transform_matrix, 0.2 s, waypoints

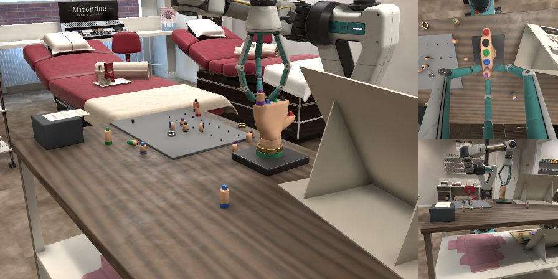R 464 40 1040, -4 -4 -100, 60 80 -6, 36, tips 0 -25 199, 21 12 200, -21 12 199. Base. Camera 1196 757 1285, -59 -74 -33, -78 63 -2
matrix: -0.799 0.599 -0.045 0.464 0.601 0.798 -0.041 0.040 0.011 -0.060 -0.998 1.040; gripper: 0.036; thumb: 0.000 -0.025 0.199; index: 0.021 0.012 0.200; middle: -0.021 0.012 0.199
base: 0.000 0.000 0.000

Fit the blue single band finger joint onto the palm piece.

matrix: -0.799 0.599 -0.045 0.464 0.601 0.798 -0.041 0.040 0.011 -0.060 -0.998 1.045; middle: -0.021 0.011 0.199
